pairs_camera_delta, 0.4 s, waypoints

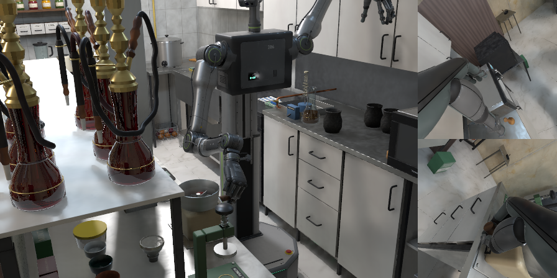R 84 253 1783, -34 93 14, 42 28 -86, 0, tips 19 48 146, 20 60 148, 8 54 73, -12 51 67, -26 50 60. L 761 -550 2059, 3 94 33, -42 -29 86, 114, tips 18 13 147, 25 -124 148, 5 -124 149, -15 -125 145, -33 -123 122. Camera 1775, -3 -94 -33

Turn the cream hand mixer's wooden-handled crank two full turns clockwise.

R: position x=+9 y=+56 z=+0 rotation rx=+0.3 ry=-0.1 rz=+0.0 thumb thumb_x=+4 thumb_y=+32 thumb_z=-16 index index_x=+6 index_y=-33 index_z=-19 middle middle_x=+0 middle_y=+0 middle_z=+1 ring ring_x=+0 ring_y=+0 ring_z=+0 little little_x=+1 little_y=-1 little_z=+0 | L: position x=+0 y=+0 z=+1
